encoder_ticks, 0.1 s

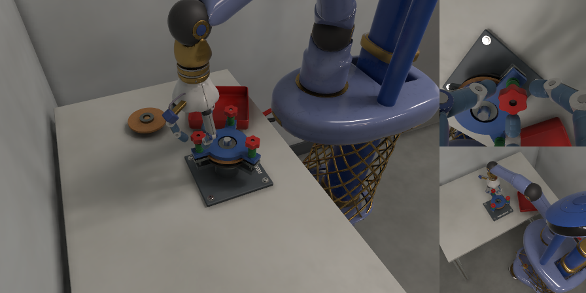R joints -44 32 -29 83 15 69 91, 524 210 145, 0 0 -100, 22 -98 0, 42, tips 0 -29 147, 25 15 146, -25 15 147. Torso joints 498. Camera 673 758 647, -25 -68 -69, -94 35 -1
1551,2407,1723,2993,2224,2836,3078,42,0,-29,147,25,15,146,-25,15,147,498

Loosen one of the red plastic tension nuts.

1508,2421,1655,2993,2264,2844,3351,35,0,-23,147,21,12,146,-21,12,147,498
